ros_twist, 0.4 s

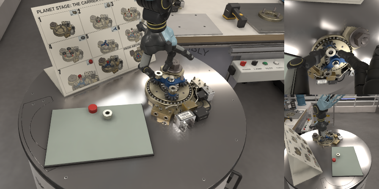R 657 580 79, 16 9 -98, 85 49 18, 35, tips 0 -31 175, 30 121 160, 0 28 178, -30 124 157. Base. Camera 508 -99 584, 10 73 -67, 99 -8 7

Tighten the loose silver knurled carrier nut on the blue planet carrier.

twist: {linear: {x: 0.003, y: 0.002, z: -0.018}, angular: {x: 0.00, y: -0.01, z: 1.42}}
gripper: {position: 0.035}
thumb: {thumb_x: 0.000, thumb_y: 0.000, thumb_z: 0.000}
index: {index_x: 0.000, index_y: 0.000, index_z: 0.000}
middle: {middle_x: 0.000, middle_y: 0.000, middle_z: 0.000}
ring: {ring_x: 0.000, ring_y: 0.000, ring_z: 0.000}
cmd_vel: {linear: {x: 0.000, y: 0.000}, angular: {z: 0.000}}
